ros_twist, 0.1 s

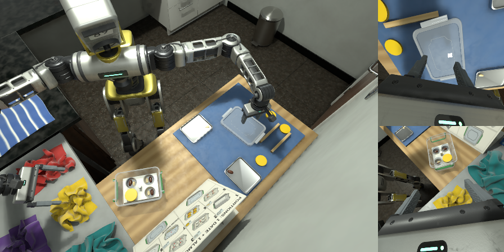R 510 -226 199, -1 71 -71, 100 1 0, 110. L 300 587 102, 0 0 -100, 17 -99 0, 66. Base. Camera 725 230 960, -45 6 -89, 15 99 -1

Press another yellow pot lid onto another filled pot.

right_twist: {linear: {x: 0.000, y: 0.000, z: 0.000}, angular: {x: 0.00, y: 0.00, z: 0.00}}
right_gripper: {position: 0.110}
left_twist: {linear: {x: -0.080, y: 0.203, z: -0.013}, angular: {x: -0.03, y: -0.01, z: 0.10}}
left_gripper: {position: 0.066}
cmd_vel: {linear: {x: 0.000, y: 0.000}, angular: {z: 0.00}}
